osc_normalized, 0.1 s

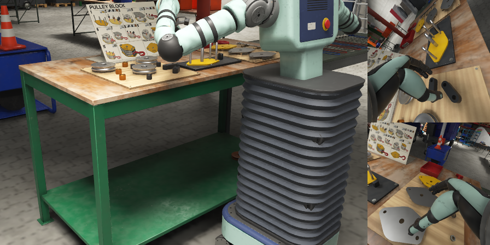R 407 -361 1027, -2 52 -85, 100 4 0, 81, tips 13 -10 103, 18 89 104, 3 90 105. L 427 249 958, 0 0 -100, -56 83 0, 44, tips 13 -11 105, 18 -67 105, 3 -68 106. Base. Camera -827 1323 1248, 70 -62 -35, -66 -75 1

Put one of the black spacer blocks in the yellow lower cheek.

[0.000, 0.000, 0.000, 0.000, 0.000, 0.000, -1.00, 0.000, 0.000, 0.000, 0.000, 0.000, 0.000, 0.000, 0.000, 0.000, 0.002, 0.003, -0.006, 0.003, 0.004, 0.114, -0.09, 0.000, 0.000, 0.000, 0.000, 0.000, 0.000, 0.000, 0.000, 0.000, 0.000, 0.000, 0.000]
